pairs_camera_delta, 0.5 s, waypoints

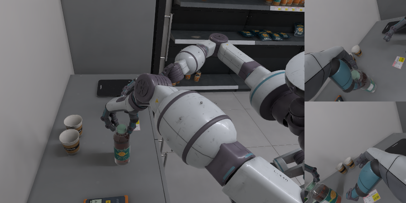R -83 -5 955, -38 83 -41, -92 -29 26, 95, tips 21 0 153, 30 116 155, 5 116 155. L -113 93 755, -8 79 61, 92 29 -25, 38, tips 21 -26 153, 30 -84 154, 6 -85 154. Camera 1618, 7 -78 -62

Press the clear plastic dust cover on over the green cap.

R: position x=-1 y=+0 z=+0 rotation rx=+0.3 ry=+0.0 rz=-0.2 grip=+1 thumb thumb_x=+0 thumb_y=+0 thumb_z=+0 index index_x=+0 index_y=+1 index_z=+0 middle middle_x=+0 middle_y=+0 middle_z=+0 | L: position x=+0 y=-2 z=-1 rotation rx=-0.1 ry=+0.8 rz=-0.1 grip=-14 thumb thumb_x=+3 thumb_y=-31 thumb_z=-8 index index_x=-1 index_y=+19 index_z=-6 middle middle_x=+1 middle_y=+11 middle_z=-4
